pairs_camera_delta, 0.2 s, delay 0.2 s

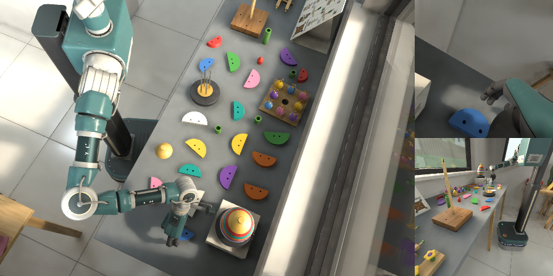R -99 348 1168, 4 45 89, -47 80 -38, 67, tips 15 6 124, 24 88 125, 6 88 125, -10 40 66, -22 39 60. Base. Camera 2061, 4 -38 -93

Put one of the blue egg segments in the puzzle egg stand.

position x=+0 y=+4 z=+10 rotation rx=+0.1 ry=+0.1 rz=+0.0 grip=+1 thumb thumb_x=+0 thumb_y=+0 thumb_z=+0 index index_x=+0 index_y=+0 index_z=+0 middle middle_x=+0 middle_y=-1 middle_z=+0 ring ring_x=+0 ring_y=+0 ring_z=+0 little little_x=+1 little_y=+0 little_z=+0 | base forward=+0 left=+0 turn_left=+0.0
